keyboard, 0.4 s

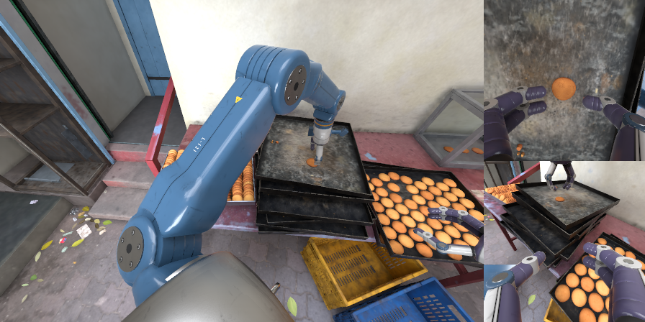R 503 485 213, -45 50 74, 79 -17 59, 57, tips 0 -38 146, 12 37 146, -12 37 146. L 281 508 499, 11 99 -2, -22 1 -97, 48, tips 0 33 130, 12 -32 130, -12 -32 130. Camera 1467, -1 73 68, 100 1 0

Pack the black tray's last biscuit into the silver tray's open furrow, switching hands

L> d2 f35 e1
